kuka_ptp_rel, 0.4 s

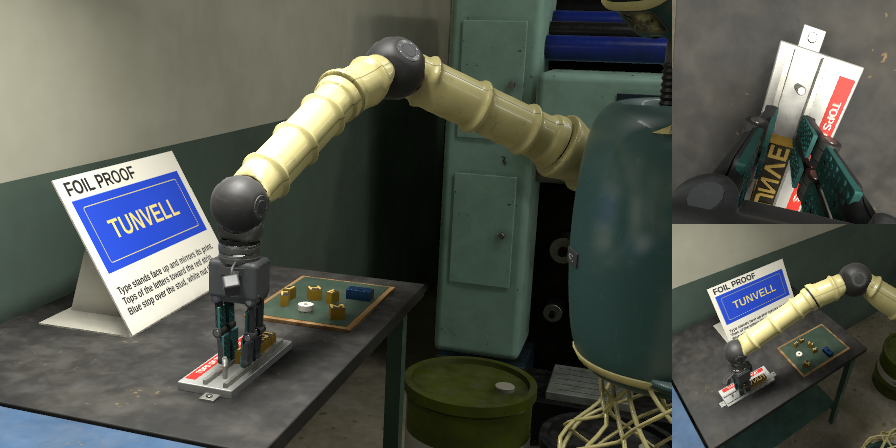R joints 117 -10 50 71 -45 -63 -11, 778 263 42, 0 0 -100, 94 -34 0, 25. Torso joints 555. Base. Camera 632 1560 536, 0 -98 -22, -100 -1 2

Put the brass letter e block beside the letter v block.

PTP_REL {A1 -0.04, A2 -0.02, A3 0.01, A4 -0.09, A5 0.06, A6 -0.10, A7 -0.04}
GRIP(40.0)
